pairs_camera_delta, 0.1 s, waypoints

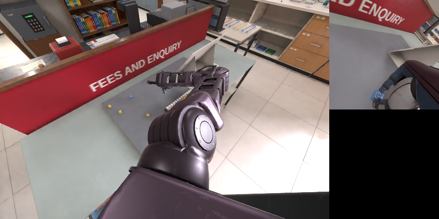R 2 -126 810, -3 57 82, 32 -77 55, 5, tips 13 26 105, 13 50 106, 6 38 54, -9 35 49, -18 34 44. Base. Head -72 54. Camera 675, 0 -58 -81

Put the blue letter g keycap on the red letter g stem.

position x=+105 y=+40 z=-26 rotation rx=-0.7 ry=+14.5 rz=+18.1 grip=-5 thumb thumb_x=+1 thumb_y=+8 thumb_z=-2 index index_x=+1 index_y=-8 index_z=-3 middle middle_x=+0 middle_y=+0 middle_z=+0 ring ring_x=+1 ring_y=+0 ring_z=+1 little little_x=+1 little_y=-1 little_z=+1 | base forward=+0 left=+1 turn_left=+0.0 | head pan=+0.4 tilt=+0.1
